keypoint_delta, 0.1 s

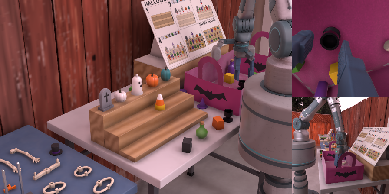R 417 797 1858, 0 100 -1, -100 0 -6, 46. Base. Camera 861, 0 43 90, 100 1 0

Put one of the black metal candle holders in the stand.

R499517500500501500500501500 B500500500
